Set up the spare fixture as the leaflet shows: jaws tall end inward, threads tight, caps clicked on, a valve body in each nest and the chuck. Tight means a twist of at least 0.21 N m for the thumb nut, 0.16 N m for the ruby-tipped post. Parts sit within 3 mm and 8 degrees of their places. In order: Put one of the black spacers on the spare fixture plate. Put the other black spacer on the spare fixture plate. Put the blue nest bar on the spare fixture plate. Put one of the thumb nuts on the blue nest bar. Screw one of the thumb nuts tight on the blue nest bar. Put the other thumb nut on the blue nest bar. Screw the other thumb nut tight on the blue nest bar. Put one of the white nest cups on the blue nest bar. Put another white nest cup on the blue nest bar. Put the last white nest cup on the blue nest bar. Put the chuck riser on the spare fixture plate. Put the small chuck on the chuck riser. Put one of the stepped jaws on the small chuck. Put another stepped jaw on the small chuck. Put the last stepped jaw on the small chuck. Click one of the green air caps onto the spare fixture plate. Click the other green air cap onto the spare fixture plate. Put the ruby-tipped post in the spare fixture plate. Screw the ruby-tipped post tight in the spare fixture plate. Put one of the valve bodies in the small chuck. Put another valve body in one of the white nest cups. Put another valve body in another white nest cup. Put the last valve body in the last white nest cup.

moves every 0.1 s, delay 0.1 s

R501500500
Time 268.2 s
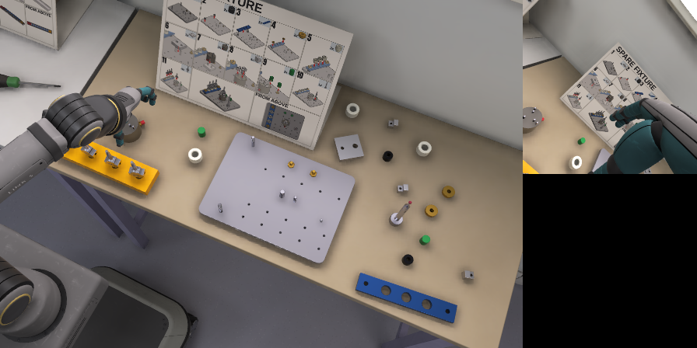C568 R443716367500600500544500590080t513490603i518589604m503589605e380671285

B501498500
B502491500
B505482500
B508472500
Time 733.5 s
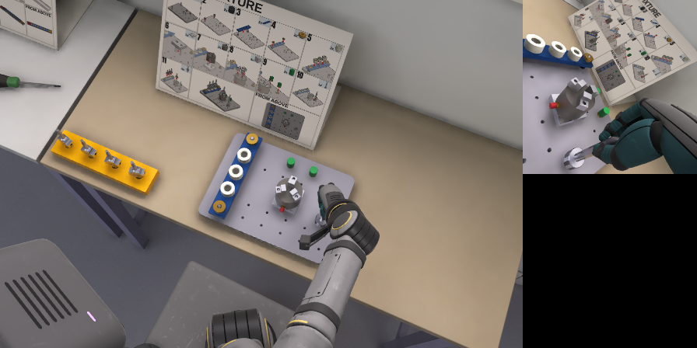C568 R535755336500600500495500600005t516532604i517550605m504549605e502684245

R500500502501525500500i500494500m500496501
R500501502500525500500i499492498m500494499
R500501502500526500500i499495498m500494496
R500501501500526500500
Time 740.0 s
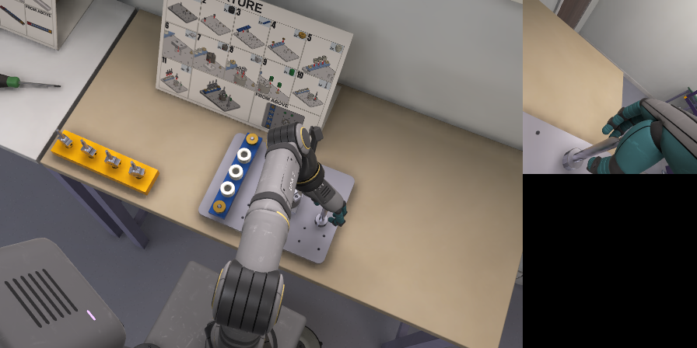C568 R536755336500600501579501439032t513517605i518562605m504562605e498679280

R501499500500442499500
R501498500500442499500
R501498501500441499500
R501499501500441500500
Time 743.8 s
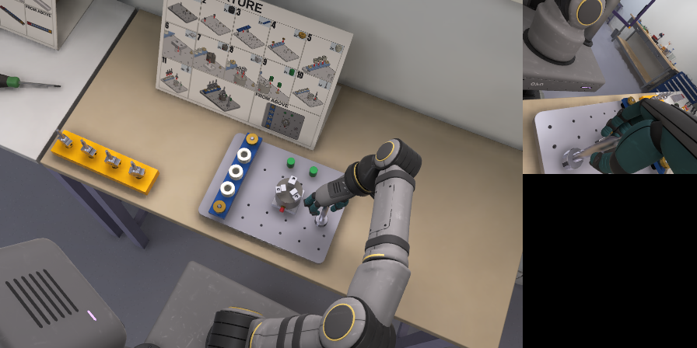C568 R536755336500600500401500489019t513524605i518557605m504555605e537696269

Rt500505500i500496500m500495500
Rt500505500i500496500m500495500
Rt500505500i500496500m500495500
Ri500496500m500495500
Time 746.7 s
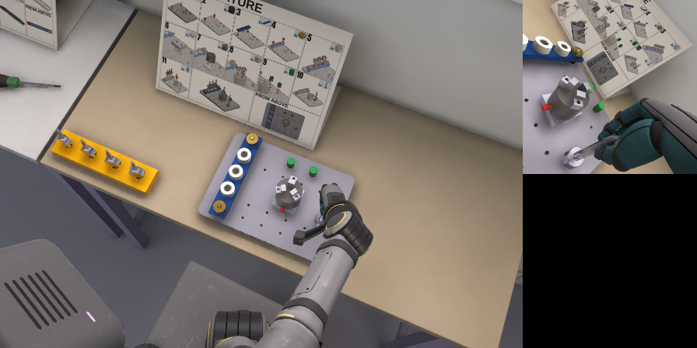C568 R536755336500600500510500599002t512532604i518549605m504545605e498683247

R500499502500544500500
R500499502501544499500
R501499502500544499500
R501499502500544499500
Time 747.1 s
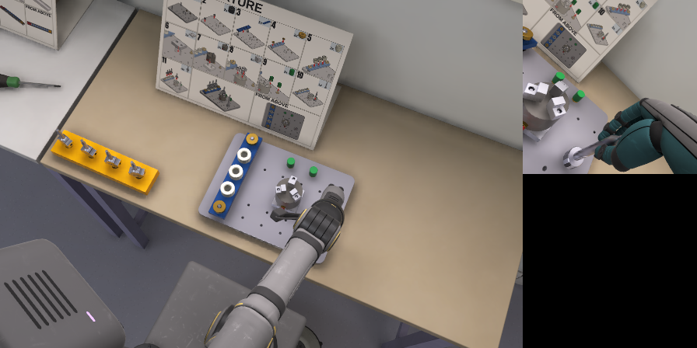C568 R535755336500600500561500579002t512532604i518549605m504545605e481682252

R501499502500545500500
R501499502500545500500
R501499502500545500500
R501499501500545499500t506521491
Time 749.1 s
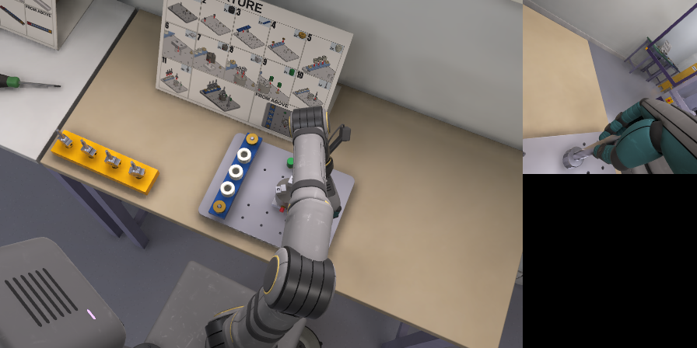C568 R535755336500600500532500405002t515532604i516549605m504543604e516685286

Rm500499499
hold
Rt501512496i501492497
Rt500501500i500499500m500499500
Rt500499500i500501500m500501500
Rt500499500i499502500m500502500
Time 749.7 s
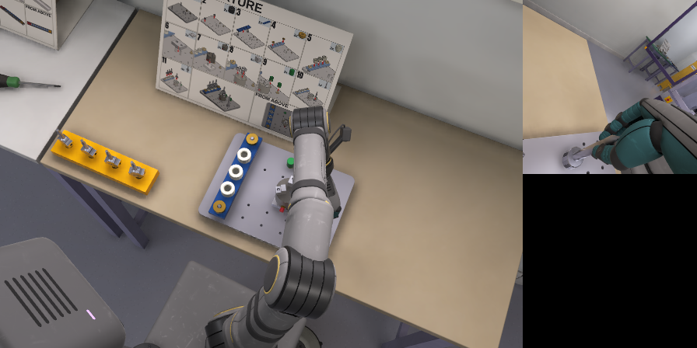C568 R535755336500600500532500405004t515529605i516550605m504542604e516685286

Rt500499500i499502500m500503500
Rt500498499i499503500m500503500
Rt499493499i500508500m500513501
Rt499487499i501512500m500516500
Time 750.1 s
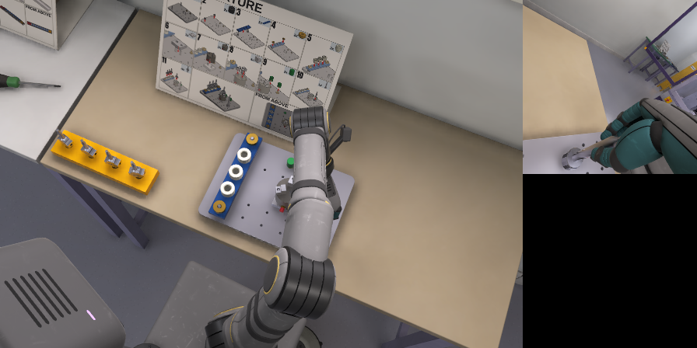C568 R536755336500600500532500405012t515526604i516554605m503548604e516685286

Rt498490500i502508500m500516501
Ri502503500m500508501
Rt499499500m500502501
hold
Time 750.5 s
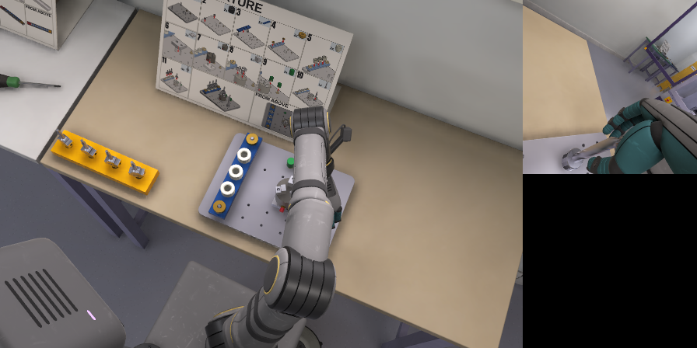C568 R536755336500600500532500405032t513517604i518562605m503562605e516685286

R500500500500497500500
R500500501500490500500
R500500500500479500500
R500499500500464500500
R501499500500452500500
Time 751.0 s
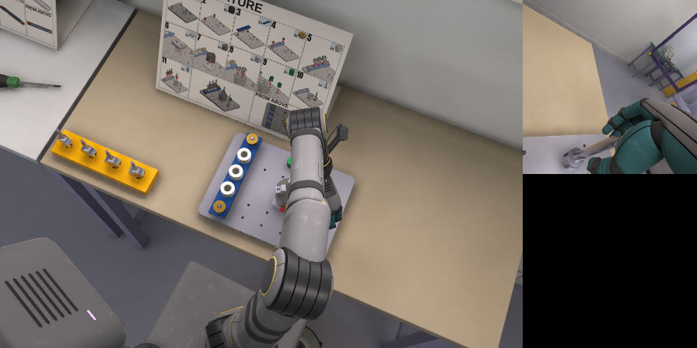C568 R536755336500600500540500408032t513517604i518562605m503562605e514684285

R500499500500445500500
R500500500500442500500
R500500500500442499500
R502499500500442499500
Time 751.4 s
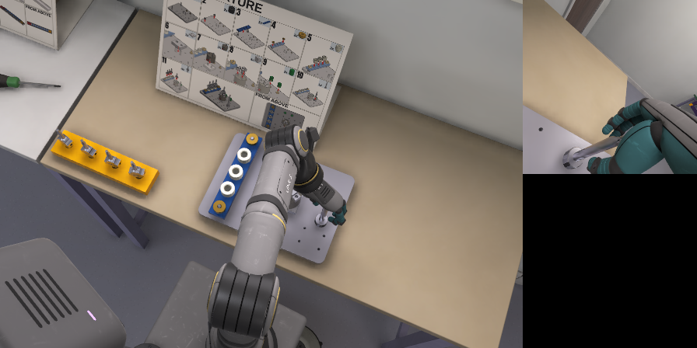C568 R535755336499600500583501444032t513517604i518562605m503561605e492679278

R502498500501442499500
R502498500501441500500
R501499500501441500500
R501499501500441500500
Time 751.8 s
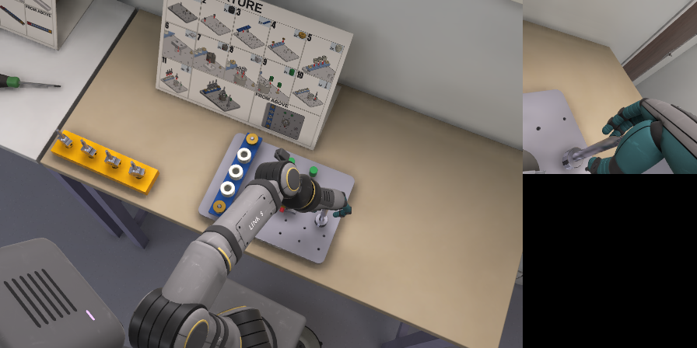C568 R536755336499600500599501514032t513517604i518562605m503561605e470683265

R501499501500442499500
R502499501500442499500
R502500500500442499500
R502501499500442500500
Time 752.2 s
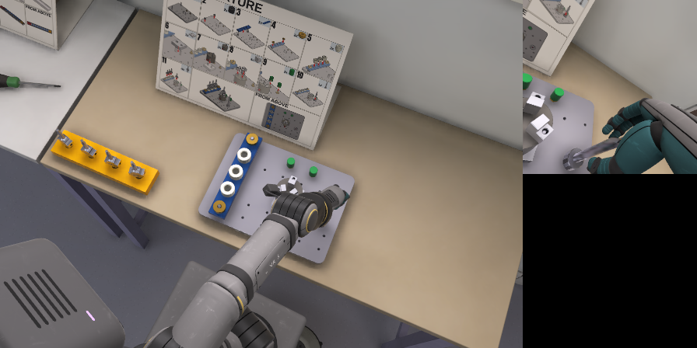C568 R535755336500600500576500565032t513517604i518562605m503561605e476682256

R502501499500442500500
R502501500500442500500
R502501500500442500500
R502501501500441500500e548501512
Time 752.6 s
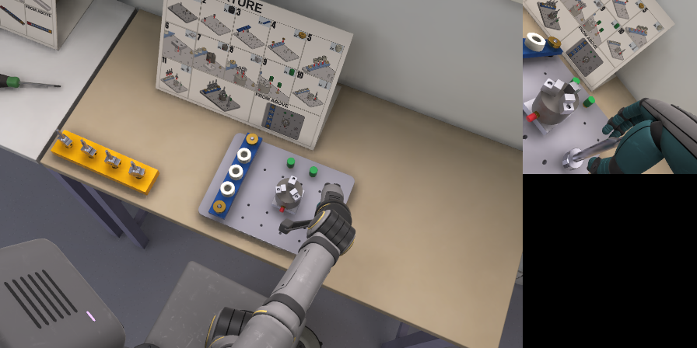C568 R535755336500600500521500598032t513517604i518562605m503561605e493683248

R501501500500441500500
R501500501501441500500
R501500500501442500500e534499538
R501499501501442500500
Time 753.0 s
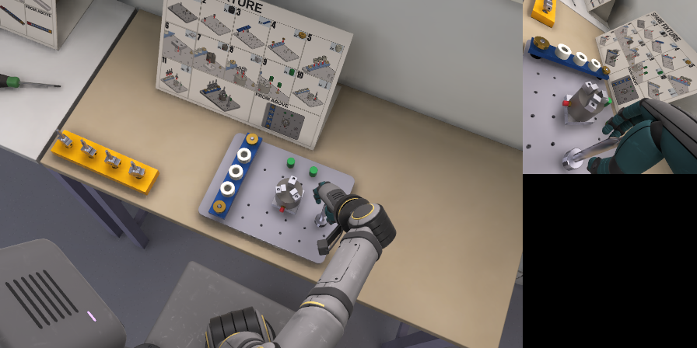C568 R535755336500600500457500590032t513517604i518562605m503561605e507683254

R501499500500442500500
R501501500500442500500
R501502500499442499500
R501502501499447499500
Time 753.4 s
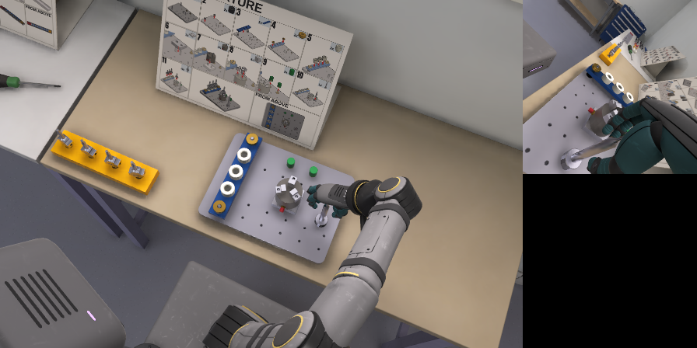C568 R536754336500600501407499538032t513517604i518562605m503561605e525688264

R500501501499458499500
R500501501499471500500
hold
R500500500500493500500
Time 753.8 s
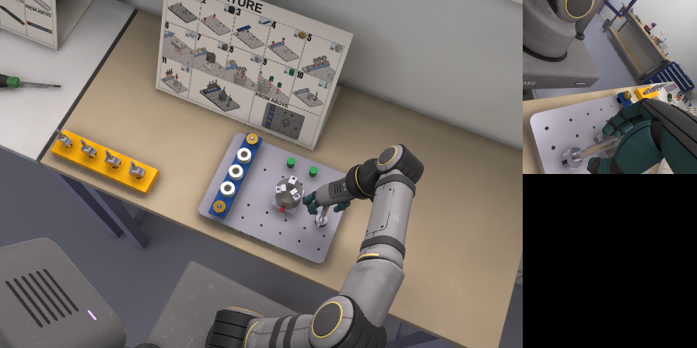C568 R536755336500600500400500495032t513517604i518562605m503561605e533693269

hold
hold
hold
hold
hold
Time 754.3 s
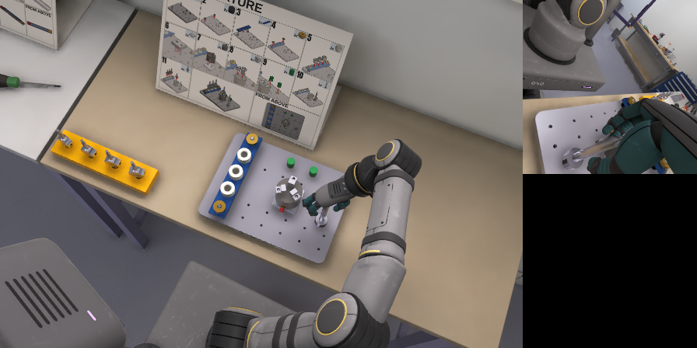C568 R536755336500600500401500489032t513517604i518562605m503561605e534693270

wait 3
Rt500501500i500499500m500498500
Rt500504500i500496500m500495500
Ri500496500m500495500
Rt500504500i500496500m500495500
Rt500503500i500496500m500495500
Rt500503500i500496500m500495500
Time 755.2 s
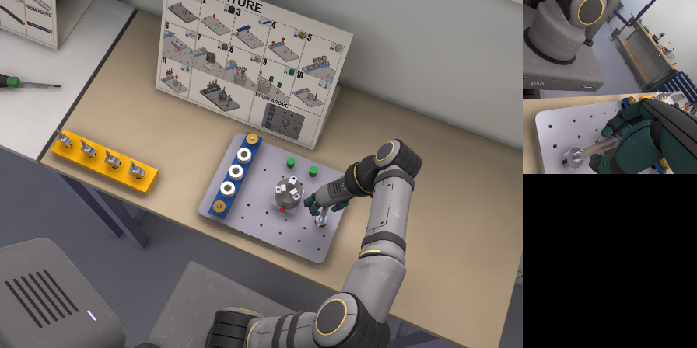C568 R536755336500600500401500489022t513521604i518557605m504556605e534693270

Rt500503500i500496500m500495500
Rt500503500i500496500m500495500
Rt500503500i500496500m500495500
Rt500503500i500496500m500495500
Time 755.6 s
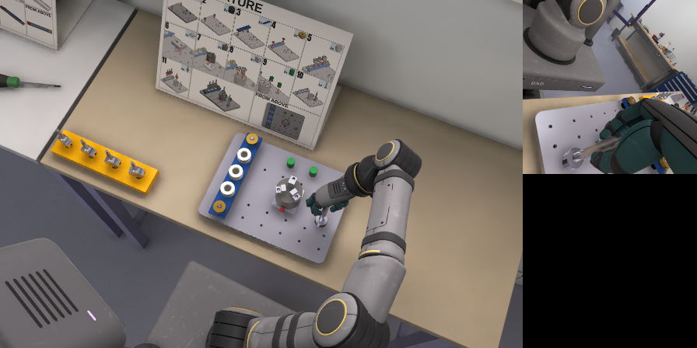C568 R536755336500600500401500489014t513524604i518552605m504549605e534693270

Rt500504500i500495500m500495500
Ri500495500m500494500
Rt499504500i500499500m500500499
Rt499501500i500499499m500499499
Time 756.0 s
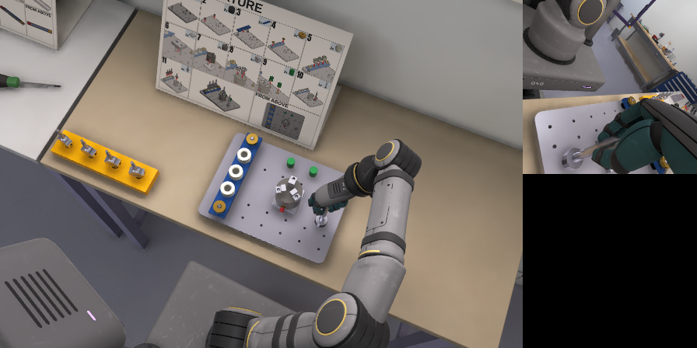C568 R536755336500600500401500489006t513528604i518549606m503545606e534693270

Rt500506498i499494498m500496498
Rt502514495i499489496m500493497
R501500501500501500500t502520492i499485494m501491496
R501500501500506500500t502515494i499489495m501494497
R501500500500514500500t501513495i499489496m501496498
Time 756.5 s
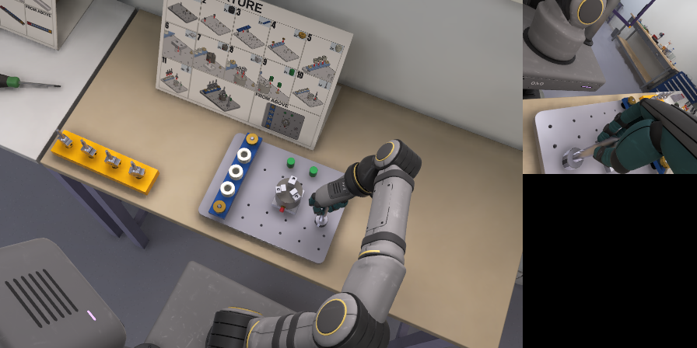C568 R536755336500600500400500490002t513530604i518548605m504543605e534693270

R500500500500524500500e484488488
R500500500500534500500
R500500500500540500500t502515495i499487495m500495498
R501500500500544500500t502517493i498487494m500494497e462479484
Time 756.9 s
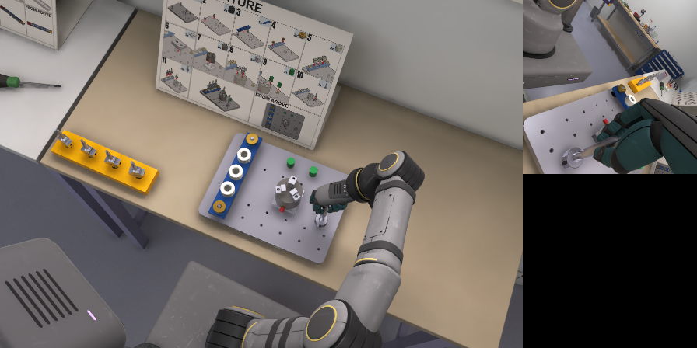C568 R536755336500600500402500522002t513530604i519547605m504543605e528689265

R501499500500544500500t503520492i498486494m500493497
R501499501500545500500
R501500501500545501500
R500500501500545501500t504515494i498489495m501496498
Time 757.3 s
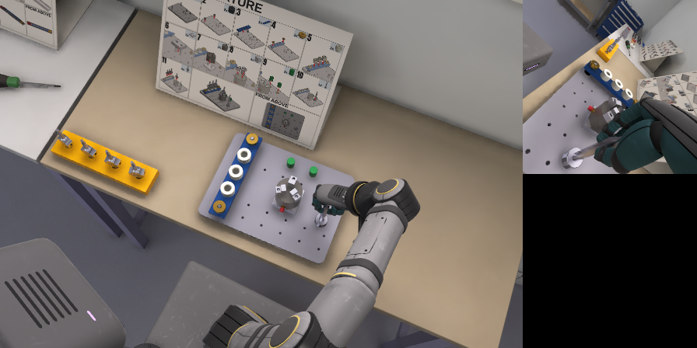C568 R536755336501600500421500561001t512530604i519546605m503541605e517684262

R500500500500544501500t504513495i497490496m500498499
R500500500500544500500m500499499
R501500500500544500500t505516494i498489495m500498499
R501500501500544500500t506516494
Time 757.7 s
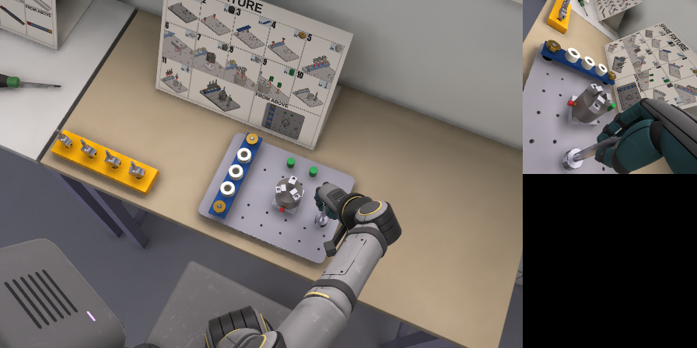C568 R535755336500600500466500594001t510530603i518547605m503542605e504682253

R501500501500544500500t508515494m501496498
R501500501500544500500t509516494
R501500501500545500500t510514495i498490496
R501500501500545500500
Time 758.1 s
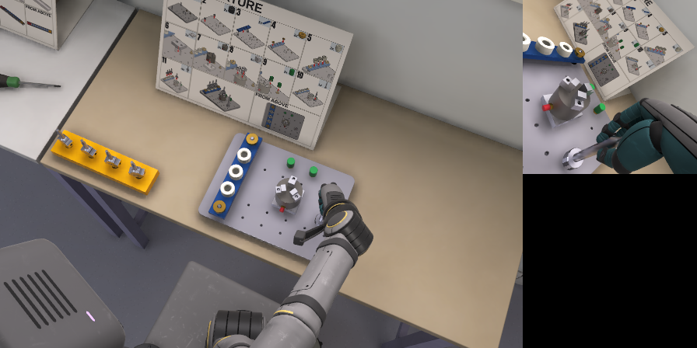C568 R535755336500600500515500599001t509531603i519545605m503544606e494682248

R501500500500545500500t511515495m500493497
R501500500500544500500t511513495i498491496m500494497
R502500500501545500500t511515494i498490495m501493496
R502500500500545500500t502516493i498490495m501492495
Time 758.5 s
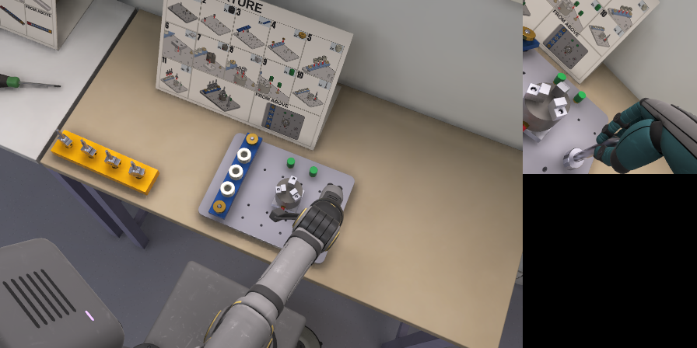C568 R535755336500600500555500584000t516532603i519544605m502545606e483682251

R503500499500545500500t496515494i498490495m501490495
R502500499500545501500t496514494
R502500498500545500500i499490496
R503500498500545500500t498515493i499490496
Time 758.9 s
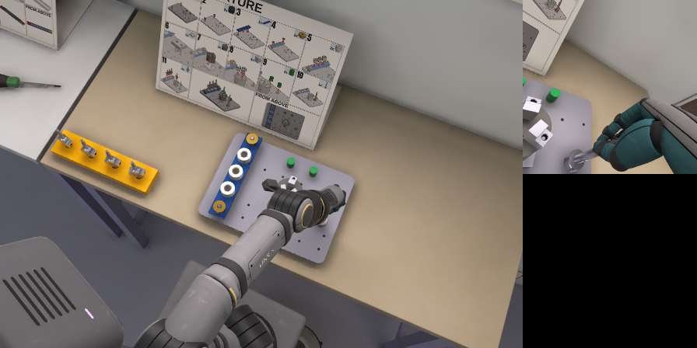C568 R535755337500600500588500547000t518534602i518542604m501545606e472683259

R502499497500545500500
R502499498500545501500
R502500497500546501500
R501500497500546501500t498516493i499490495m503489495
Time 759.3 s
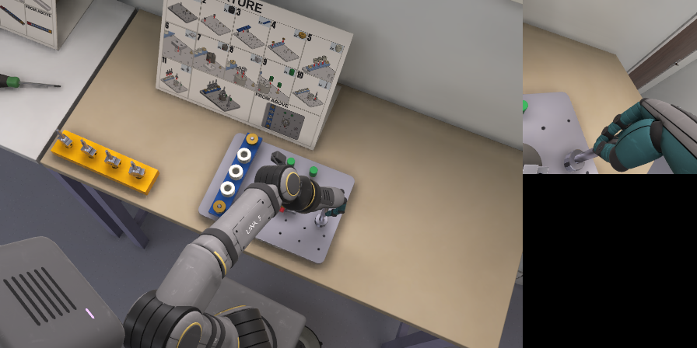C568 R536755337500600500600500500000t517534603i518541604m501545606e470683269

R501500496499546500500i499491496
R500500497499545500500
R501499498500541501500t498517493i496492496e586494509
R501499498501535501500
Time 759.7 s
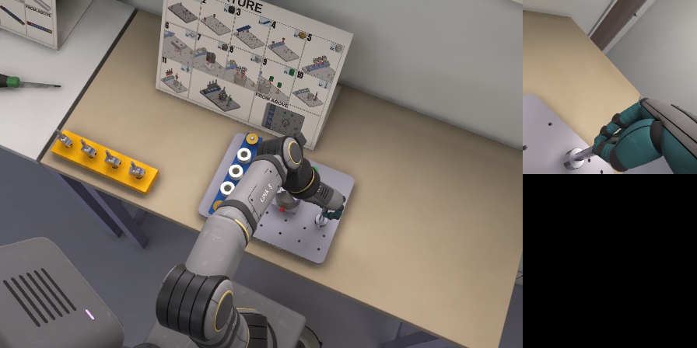C568 R536755337501600499588499452000t517533603i520541604m502545607e480680278

R501499498501530500500m502488494
R501500497499531500500
R500500498499536500500
R500500498499538501500
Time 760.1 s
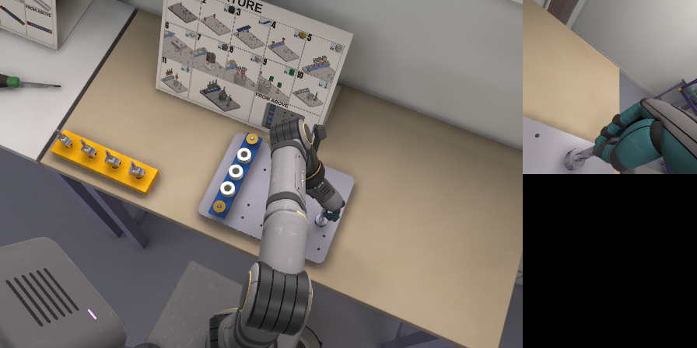C568 R536755337501600501561500421000t515532603i519540603m505548608e511682281

R500500498499534501500
R500500498499525501500t502519492i498494497m498484492e510506512
hold
Ri498493496m500484492
